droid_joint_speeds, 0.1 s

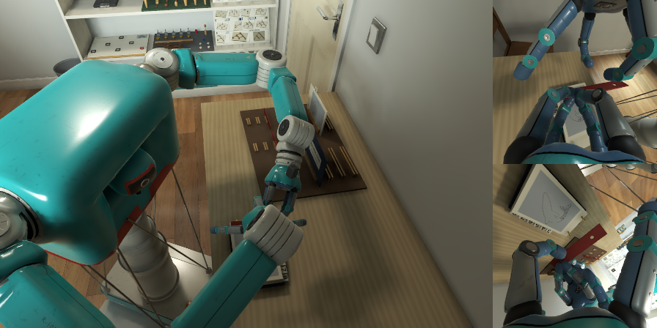R joints 73 34 -45 92 103 -89 -45, 433 -25 958, -25 51 -82, -34 75 57, 36, tips 0 -25 112, 96 0 108, 0 24 111, -96 0 108. L joints 72 52 -65 105 113 -39 112, 458 14 938, 2 -84 -54, -51 -47 72, 0, tips 0 6 122, 6 0 122, 0 -7 122, -6 0 122. Torso joints 362. Base. Camera 526 -369 1549, -22 64 -74, 94 33 0

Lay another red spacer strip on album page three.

[-0.01, -0.06, -0.10, 0.06, -0.10, 0.06, 0.24, 0.71, 0.000, 0.000, 0.000, 0.000, 0.000, 0.000, 0.000, 0.000, 0.000, 0.000, 0.000, 0.000, 0.00, 0.00, 0.00, 0.00, 0.00, 0.00, 0.00, 1.00, 0.000, 0.000, 0.000, 0.000, 0.000, 0.000, 0.000, 0.000, 0.000, 0.000, 0.000, 0.000, 0.000, 0.000, 0.000, 0.00]
